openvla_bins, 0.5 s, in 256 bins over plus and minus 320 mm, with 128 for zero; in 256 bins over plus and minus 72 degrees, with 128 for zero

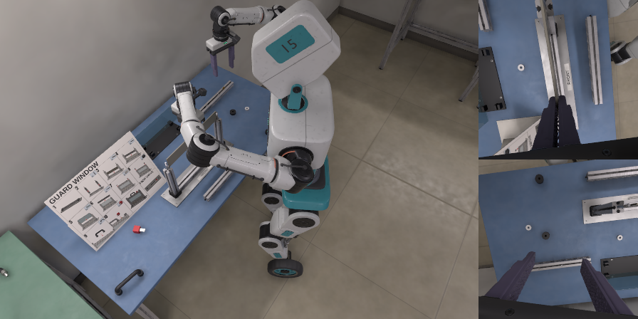R -71 -407 1522, 1 57 82, -77 52 -36, 79. L -195 -98 1412, 1 57 82, 81 48 -34, 3. Base. Camera 2116, -1 -57 -82

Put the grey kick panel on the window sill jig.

128 128 128 128 128 128 158 128 131 133 128 128 128 1 128 128 128
